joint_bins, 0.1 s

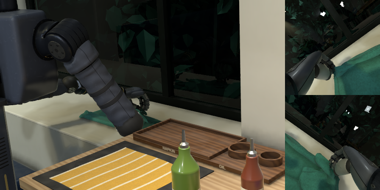R joints 22 21 -53 103 -30 -76 72, 568 -111 68, 45 -12 -88, 86 -22 47, 0, tips 17 47 120, 21 60 125, 4 54 124, -12 52 122, -28 53 109. L joints 25 23 -37 83 1 -29 35, 668 138 47, 49 -13 -86, -84 21 -50, 0, tips 12 -47 121, 17 -59 126, 3 -55 126, -12 -49 121, -28 -51 109. Torso joints 577. Base. Camera -938 -1202 652, 78 56 -27, 56 -82 -7

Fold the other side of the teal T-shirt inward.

126 127 127 127 126 129 130 0 128 128 128 128 128 128 128 128 128 128 128 128 128 128 128 126 128 129 129 127 129 129 0 128 128 128 128 128 128 128 128 128 128 128 128 128 128 128 128 128 128 128
